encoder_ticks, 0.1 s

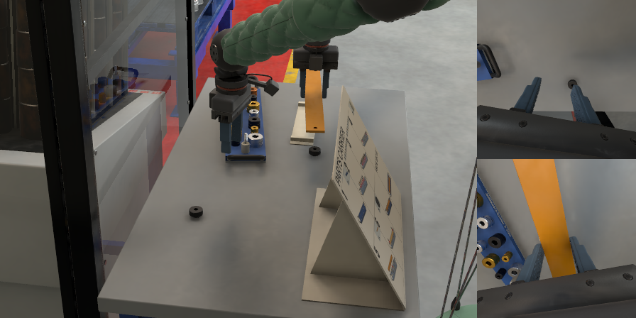R joints 47 39 -74 117 55 -93 -21, 593 -84 128, -1 0 -100, -100 -6 1, 44. L joints 91 47 -120 101 -95 61 -140, 757 286 163, 0 0 -100, 25 97 0, 50. Torso joints 901. Base. Camera 564 1798 939, 10 -87 -47, -99 -12 1
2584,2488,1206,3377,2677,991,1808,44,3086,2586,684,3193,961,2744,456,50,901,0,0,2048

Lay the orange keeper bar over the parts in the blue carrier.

2611,2481,1216,3311,2697,1005,1737,30,3086,2586,684,3193,961,2744,456,50,901,0,0,2048
